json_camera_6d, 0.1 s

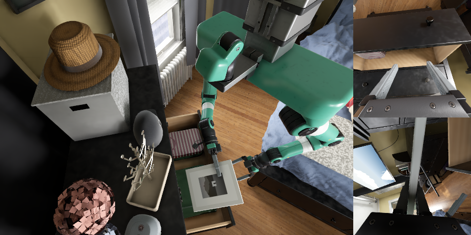R 198 262 868, 19 91 -36, 31 29 90, 14. L 311 308 1045, -70 50 51, 18 81 -56, 80. Base. Camera 1354, -6 -56 -83
{"right": {"position": [0.198, 0.262, 0.868], "rotation": [-0.931, 0.281, 0.233, 0.314, 0.291, 0.904], "gripper": 0.014}, "left": {"position": [0.311, 0.308, 1.045], "rotation": [0.696, 0.299, 0.653, 0.176, 0.810, -0.559], "gripper": 0.080}, "base": [0.000, 0.000, 0.000]}

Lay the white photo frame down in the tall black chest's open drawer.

{"right": {"position": [0.199, 0.277, 0.891], "rotation": [-0.932, 0.281, 0.229, 0.312, 0.297, 0.902], "gripper": 0.000}, "left": {"position": [0.312, 0.324, 1.068], "rotation": [0.696, 0.299, 0.653, 0.177, 0.810, -0.560], "gripper": 0.080}, "base": [0.000, 0.000, 0.000]}
